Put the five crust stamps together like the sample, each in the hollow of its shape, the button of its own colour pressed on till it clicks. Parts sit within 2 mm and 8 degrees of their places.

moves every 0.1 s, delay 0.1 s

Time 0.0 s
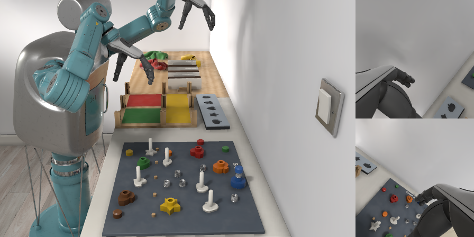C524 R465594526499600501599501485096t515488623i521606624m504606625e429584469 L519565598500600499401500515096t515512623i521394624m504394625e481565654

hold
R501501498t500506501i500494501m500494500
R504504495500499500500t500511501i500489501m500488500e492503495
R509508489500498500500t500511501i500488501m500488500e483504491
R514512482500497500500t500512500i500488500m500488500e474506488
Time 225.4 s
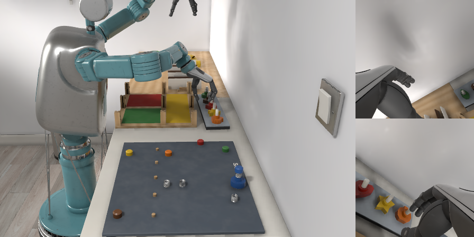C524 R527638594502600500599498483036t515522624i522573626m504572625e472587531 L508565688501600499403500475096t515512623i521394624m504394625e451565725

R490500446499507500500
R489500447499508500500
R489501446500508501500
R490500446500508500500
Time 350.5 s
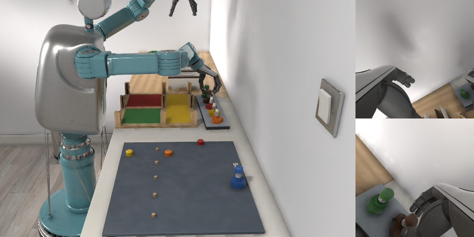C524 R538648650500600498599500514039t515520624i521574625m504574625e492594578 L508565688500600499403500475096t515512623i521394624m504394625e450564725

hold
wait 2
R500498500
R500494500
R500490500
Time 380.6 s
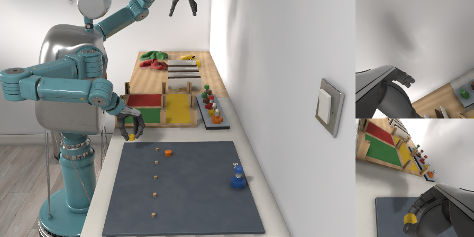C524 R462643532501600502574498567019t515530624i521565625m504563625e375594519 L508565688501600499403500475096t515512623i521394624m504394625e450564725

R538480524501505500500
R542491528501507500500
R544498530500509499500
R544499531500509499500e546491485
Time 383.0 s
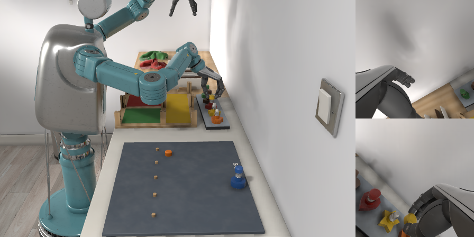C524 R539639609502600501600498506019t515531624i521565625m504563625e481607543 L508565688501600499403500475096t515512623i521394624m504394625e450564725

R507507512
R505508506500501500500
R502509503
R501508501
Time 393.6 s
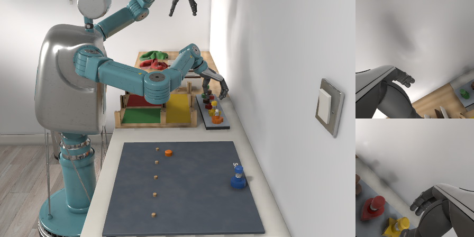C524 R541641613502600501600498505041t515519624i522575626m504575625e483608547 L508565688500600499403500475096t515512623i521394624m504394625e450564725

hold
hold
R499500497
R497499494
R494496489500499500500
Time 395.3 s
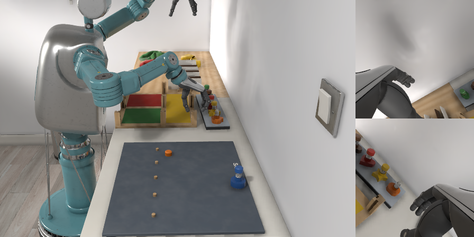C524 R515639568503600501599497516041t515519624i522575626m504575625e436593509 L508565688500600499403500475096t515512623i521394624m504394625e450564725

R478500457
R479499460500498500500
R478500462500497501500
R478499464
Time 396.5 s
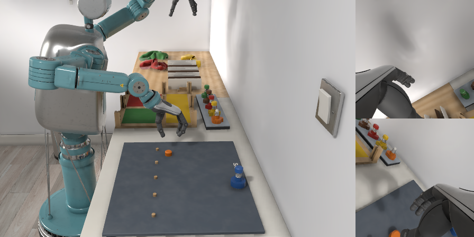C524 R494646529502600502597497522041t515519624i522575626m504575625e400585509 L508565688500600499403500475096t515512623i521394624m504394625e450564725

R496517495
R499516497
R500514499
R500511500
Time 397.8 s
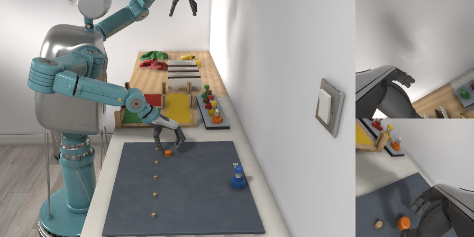C524 R493657527502600502597497523041t515519624i522575626m504575625e401585509 L508565688500600499403500475096t515512623i521394624m504394625e450564725

R499505500
R500508501
R500509501
R499509500
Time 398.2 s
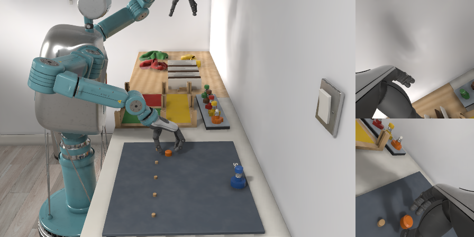C524 R492660527502600502597498523041t515519624i522575626m504575625e402585509 L508565688500600499403500475096t515512623i521394624m504394625e450564725

R499507500
R500504500
hold
R500501500
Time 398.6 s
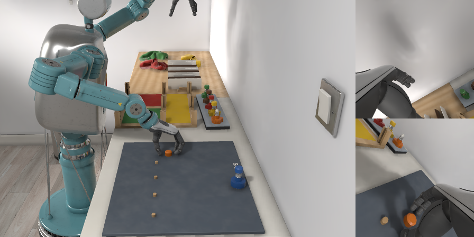C524 R492661527502600502597498523041t515519624i522575626m504575625e403586509 L508565688500600499403500475096t515512623i521394624m504394625e450564725

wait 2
Rt500506500i500493499m500495500
Rt500512500i500488499m500489500
R501501500i500489500m500489500
Rt501503500i499499500m501500500
Rt501506498i499496499m500499499
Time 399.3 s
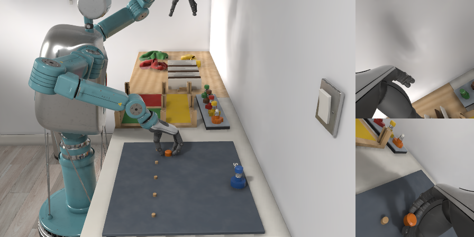C524 R492661528502600502597498523022t515528624i522565625m504565625e403586509 L507565688501600499403500475096t515512623i521394624m504394625e450564725

Rt501510497i499494498m500499499
hold
Rt501506499i500495499
Rt501504499m500499500
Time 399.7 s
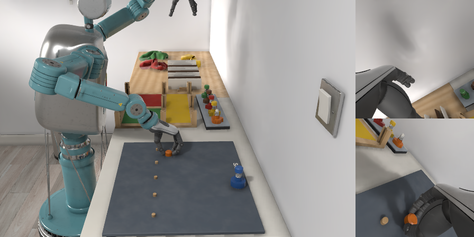C524 R492662528502600502597498523019t515531623i521564625m504565624e403586509 L508565688500600499403500475096t515512623i521394624m504394625e450564725

hold
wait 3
Rt501504500i500496499
R499500500t501503500i500497499
R499499500
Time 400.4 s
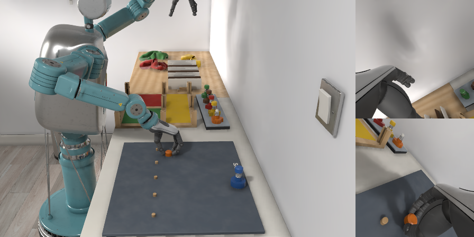C524 R492662527502600502597497523020t515530624i521564625m504565624e403586509 L508565688500600499403500475096t515512623i521394624m504394625e450564725

R500499500t501504499i500496499
R500498500t500503500i500497500
R500498500t500502500i500498500
R500498500
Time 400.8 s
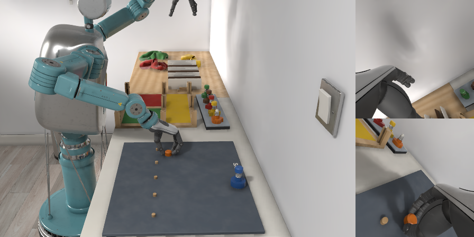C524 R492661527502600502597498523020t515529624i521564625m504565624e402585509 L508565688500600499403500475096t515512623i521394624m504394625e450564725

Rt501503499i500497499
Rt501504499
hold
hold
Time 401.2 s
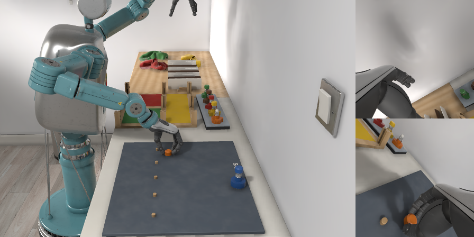C524 R492661527502600502597498523020t515529624i522564625m504565624e402585509 L508565688500600499403500475096t515512623i521394624m504394625e450564725

R501497500
R501493500
R500488500
R500483501
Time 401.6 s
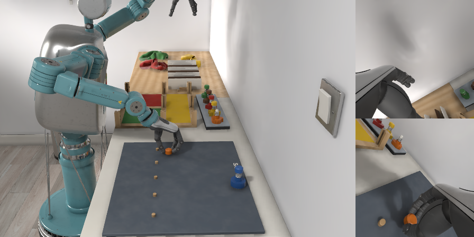C524 R492658527502600501597498523020t515529624i522564625m504565624e402585509 L508565688500600499403500475096t515512623i521394624m504394625e450564725

R502478504e495500501
R505474507
R511469512
R516467518500501500500
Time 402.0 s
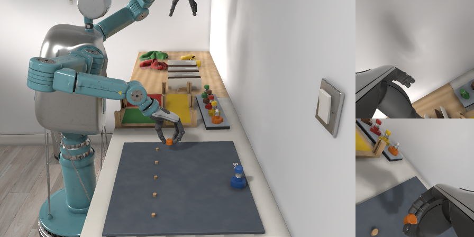C524 R495647530502600501597497523020t515529624i522564625m504565624e401584509 L507565688501600499403500475096t515512623i521394624m504394625e450564725

R521472526500502500500
R525480533500502500500
R529489538500503500500
R531495541500504500500
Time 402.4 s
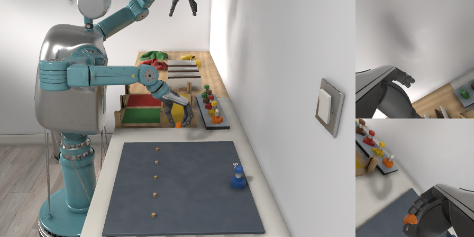C524 R505638543502600501598498520020t515529624i522564625m504565624e414585507 L508565688501600499403500475096t515512623i521394624m504394625e450564725

R531500543500504500500
R530502544501504500500
R528502541501504499500t501504499
R526500538500503499500
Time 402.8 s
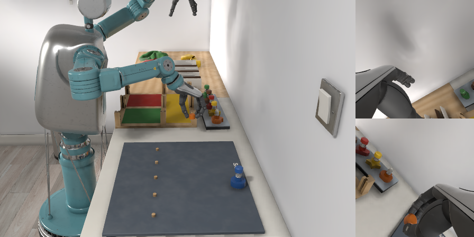C524 R517638561502600502599498514020t515529624i522564625m504565624e436593509 L508565688501600499403500475096t515512623i521394624m504394625e450564725

R525500535500503499500
R525500533500503500500
R524500531500503500500
R522498529t501505499i499496499m500499500e536510521
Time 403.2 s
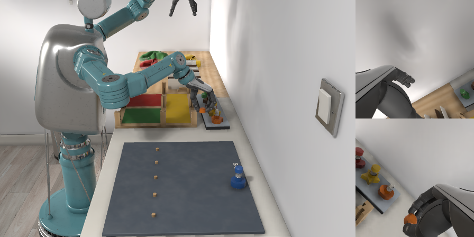C524 R527639575502600502600498509020t515530624i522564625m504565624e455602517 L508565688501600499403500475096t515512623i521394624m504394625e450564725

R520498527500502499500
R519500526500502499500
R517501524500502500500
R516502522
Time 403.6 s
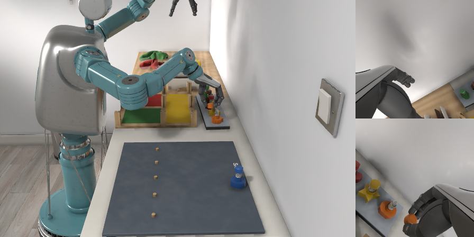C524 R535638586502600502600498507019t515530624i521564625m504564625e467605525 L508565688500600499403500475096t515512623i521394624m504394625e451565725

R515502520500501500500
R513503518
R510504514
R507506510
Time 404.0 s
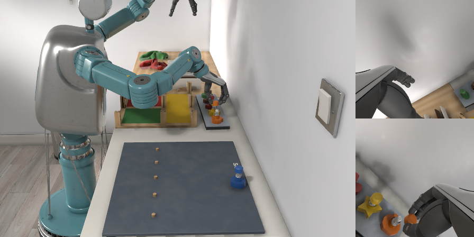C524 R541639593502600502600498506019t515530624i521564625m504564625e474606532 L508565688500600499403500475096t515512623i521394624m504394625e451565725

R505508506
R503509504500500499500
R502508502
R500506501
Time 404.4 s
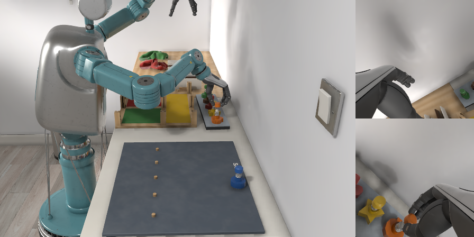C524 R542643595503600502600497506019t515530624i521564625m504564625e475608534 L508565688500600499403500475096t515512623i521394624m504394625e451565725

R500504500
hold
R500501499
hold
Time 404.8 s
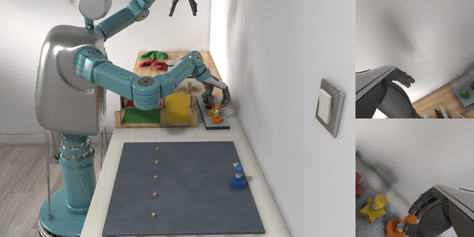C524 R542644595503600502600497506019t515530624i521564625m504564625e474609534 L508565688500600499403500475096t515512623i521394624m504394625e451565725

hold
hold
R499502501
R499503501499500501500
R499503501
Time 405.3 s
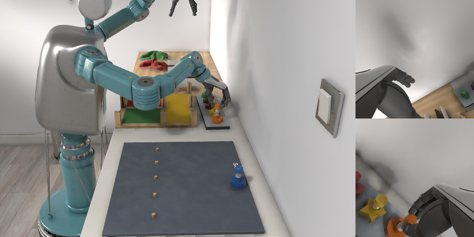C524 R542645595502600501600498506019t515530624i521564625m504564625e475609534 L508565688500600499403500475096t515512623i521394624m504394625e451565725

R499502500
R499503500
R500503500
R500503500
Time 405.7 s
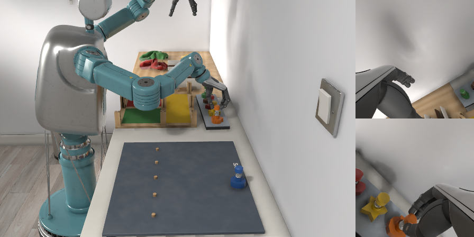C524 R542646595502600501600498506019t515530624i521564625m504564625e475609534 L508565688500600499403500475096t515512623i521394624m504394625e451565725

R500503499
R500504499
R500504500
hold
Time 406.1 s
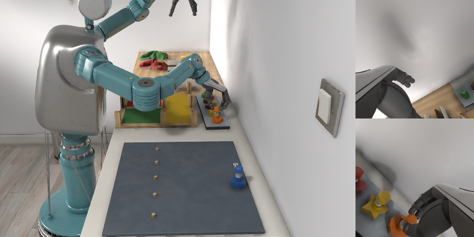C524 R542647595502600501600498506019t515530624i521564625m504564625e474610534 L508565688500600499403500475096t515512623i521394624m504394625e451565725

hold
R500500500
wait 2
Rt500508498i500493499m500498500
R501501500501500500500t501513496i500490497m500496499
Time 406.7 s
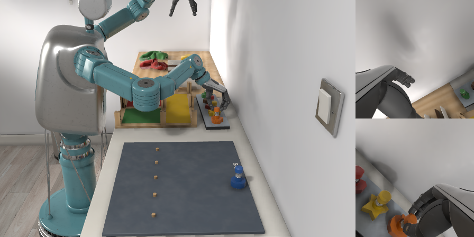C524 R542647595502600501600498506019t515530624i521564625m504564625e474610534 L508565688500600499403500475096t515512623i521394624m504394625e451565725

Rt501514496i499489497
R500502500t501515496m501495499
R500503500i499490497
R500504500
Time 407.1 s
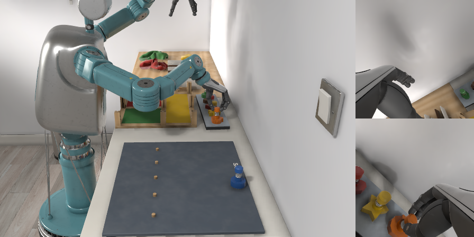C524 R542648595502600502600498506018t515531624i521563625m504563625e474610534 L507565688501600499403500475096t515512623i521394624m504394625e451565725

R500505500t502517495i500489496m500495498
R500506500t502519494i499488496
R500506500t503521492i499486495m500494497
R500506499t503521493i499487496
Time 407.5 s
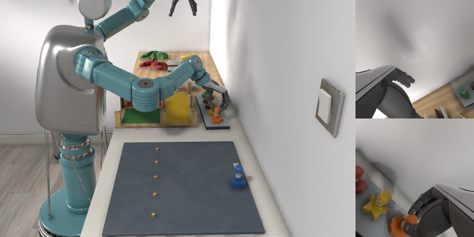C524 R542648595502600502600497506017t515531624i521562625m504563624e474610534 L507565688501600499403500475096t515512623i521394624m504394625e451565725

R501506499
R501506499
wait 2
R500505499t502517495i500490497m500496499
R500503499t502514496i500491497m500497499
R500502499t502513497i499492498m500497500
R501501499t502511497i499493498
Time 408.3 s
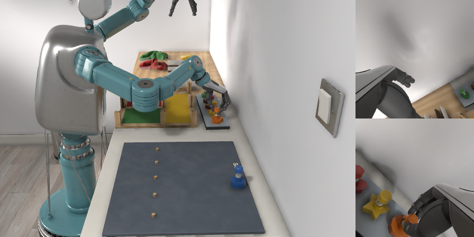C524 R542648595502600502600498506017t515531624i522562625m504563624e474610534 L507565688500600499403500475096t515512623i521394624m504394625e451565725

R500501499t501510497i499494498m501498499
R500500499
R500499499t501509498i500494498m500498499
R501498500
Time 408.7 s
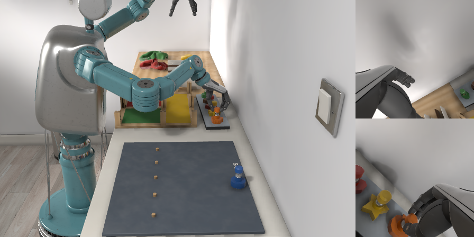C524 R542648595502600502600498506018t515531624i521563625m505564624e474610534 L508565688500600499403500475096t515512623i521394624m504394625e451565725

R501497501500501499500t501505499i500496499m500498500
R500497501500502499500
R500497501500503500500
R500498501500504501500i499496499
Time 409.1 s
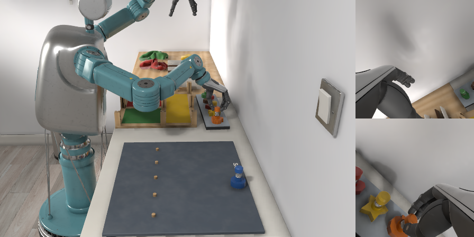C524 R542647595503600502600497504018t515530624i521563625m504564625e474610534 L508565688500600499403500475096t515512623i521394624m504394625e451565725

R500499501499504500500
R500500501499504500500
R500500501500504500500
R500500500500503500500
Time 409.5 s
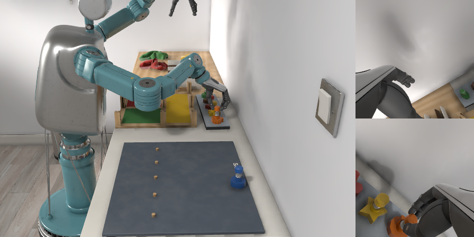C524 R542647595502600501600498498018t515530624i521563625m504564625e476610536 L508565688500600499403500475096t515512623i521394624m504394625e451565725

R500500500
hold
hold
R500500499500499501500
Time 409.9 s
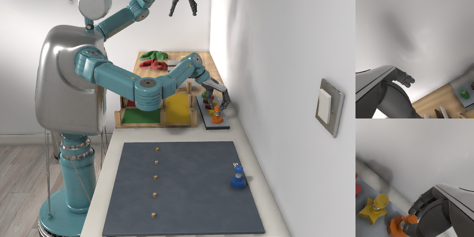C524 R542647595502600501600498496018t515530624i521563625m504564625e476610536 L508565688500600499403500475096t515512623i521394624m504394625e451565725

R500500499500497501500
R500500499500496500500
R499500500500495500500
R499500501500496500500
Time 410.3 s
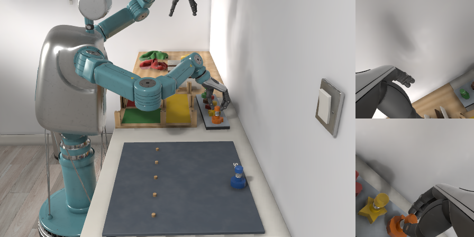C524 R542647595502600501600498500018t515530624i521563625m504564625e475610535 L508565688500600499403500475096t515512623i521394624m504394625e451565725

R499500500500497501500
R500501500500498500500
R501501500500498500500
hold
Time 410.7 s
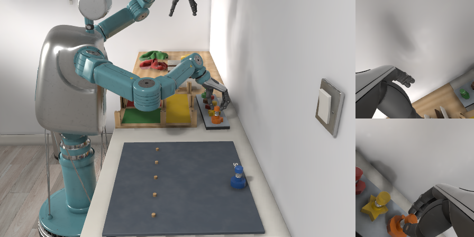C524 R542647595501600501600499505018t515530624i521563625m504564625e475610535 L508565688500600499403500475096t515512623i521394624m504394625e451565725

hold
hold
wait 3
R499501500
hold
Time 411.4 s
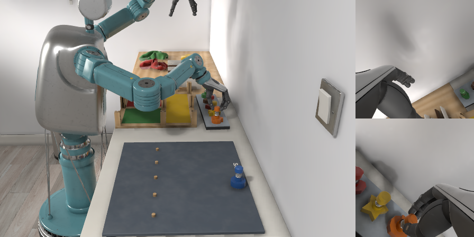C524 R542647595501600501600499505018t515530624i521563625m504564625e475610535 L508565688500600499403500475096t515512623i521394624m504394625e451565725

R500501499
hold
R500502500
R500502500
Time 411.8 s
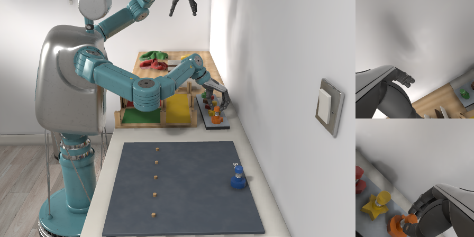C524 R542647595501600501600499505018t516530624i521563625m504564625e475610534 L507565688501600499403500475096t515512623i521394624m504394625e451565725

R500503500
Rt499507498m500498499
R500503500t500508498i500495499
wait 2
R501501500m500498499
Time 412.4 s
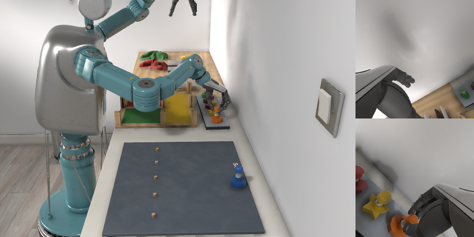C524 R542648595501600501600499505017t515530624i521562625m504563625e475610534 L507565688501600499403500475096t515512623i521394624m504394625e451565725

R501499500
R500498500
R500498500t500507498i500496498
R500497500499500500500t500505499i500497499
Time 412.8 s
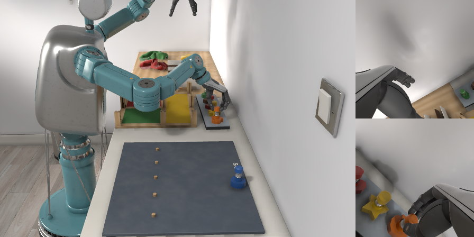C524 R542647595501600501600499505018t515530624i521562625m504564625e475610534 L508565688500600499403500475096t515512623i521394624m504394625e451565725

hold
R500499501498500500500
hold
R500500501499500500500
